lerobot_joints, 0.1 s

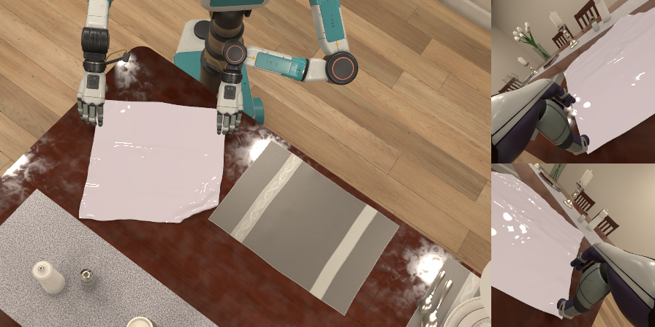R joints -32 29 42 134 41 -61 8, 334 -446 27, 18 -4 -98, 96 -21 19, 66, tips 12 5 122, 21 86 123, 4 86 123, -13 87 120, -27 87 105. L joints 64 17 -94 125 9 -99 88, 401 -86 27, 18 -4 -98, -96 20 -19, 66, tips 13 -5 122, 21 -86 123, 4 -86 123, -12 -87 119, -28 -88 105. Torso joints 320. Camera 1191 -333 1557, -38 18 -91, 17 98 12
{"right_j1.pos": -32.1, "right_j2.pos": 29.2, "right_j3.pos": 41.6, "right_j4.pos": 133.6, "right_j5.pos": 41.4, "right_j6.pos": -61.2, "right_j7.pos": 7.7, "right_grip.pos": 71, "right_thumb_x.pos": 12.4, "right_thumb_y.pos": 4.6, "right_thumb_z.pos": 122.1, "right_index_x.pos": 21.0, "right_index_y.pos": 85.6, "right_index_z.pos": 123.3, "right_middle_x.pos": 3.8, "right_middle_y.pos": 86.3, "right_middle_z.pos": 123.2, "right_ring_x.pos": -12.7, "right_ring_y.pos": 86.7, "right_ring_z.pos": 119.7, "right_little_x.pos": -27.5, "right_little_y.pos": 87.4, "right_little_z.pos": 104.7, "left_j1.pos": 63.9, "left_j2.pos": 17.1, "left_j3.pos": -93.7, "left_j4.pos": 125.3, "left_j5.pos": 8.7, "left_j6.pos": -98.7, "left_j7.pos": 88.4, "left_grip.pos": 71, "left_thumb_x.pos": 13.0, "left_thumb_y.pos": -4.9, "left_thumb_z.pos": 122.2, "left_index_x.pos": 20.6, "left_index_y.pos": -85.7, "left_index_z.pos": 123.2, "left_middle_x.pos": 4.0, "left_middle_y.pos": -86.0, "left_middle_z.pos": 123.1, "left_ring_x.pos": -12.3, "left_ring_y.pos": -86.6, "left_ring_z.pos": 119.2, "left_little_x.pos": -27.5, "left_little_y.pos": -87.5, "left_little_z.pos": 104.8, "t1.pos": 319.9}

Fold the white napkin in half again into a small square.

{"right_j1.pos": -30.8, "right_j2.pos": 33.4, "right_j3.pos": 42.9, "right_j4.pos": 134.3, "right_j5.pos": 43.7, "right_j6.pos": -66.9, "right_j7.pos": 10.4, "right_grip.pos": 69, "right_thumb_x.pos": 14.4, "right_thumb_y.pos": 7.6, "right_thumb_z.pos": 122.1, "right_index_x.pos": 21.0, "right_index_y.pos": 85.2, "right_index_z.pos": 123.4, "right_middle_x.pos": 3.7, "right_middle_y.pos": 86.5, "right_middle_z.pos": 123.2, "right_ring_x.pos": -12.6, "right_ring_y.pos": 86.1, "right_ring_z.pos": 119.6, "right_little_x.pos": -27.4, "right_little_y.pos": 87.0, "right_little_z.pos": 104.7, "left_j1.pos": 66.0, "left_j2.pos": 16.7, "left_j3.pos": -90.2, "left_j4.pos": 125.4, "left_j5.pos": 15.6, "left_j6.pos": -99.7, "left_j7.pos": 86.9, "left_grip.pos": 69, "left_thumb_x.pos": 14.0, "left_thumb_y.pos": -7.9, "left_thumb_z.pos": 122.2, "left_index_x.pos": 20.6, "left_index_y.pos": -85.7, "left_index_z.pos": 123.2, "left_middle_x.pos": 4.0, "left_middle_y.pos": -85.7, "left_middle_z.pos": 123.1, "left_ring_x.pos": -12.3, "left_ring_y.pos": -86.2, "left_ring_z.pos": 119.2, "left_little_x.pos": -27.5, "left_little_y.pos": -87.7, "left_little_z.pos": 104.8, "t1.pos": 320.8}
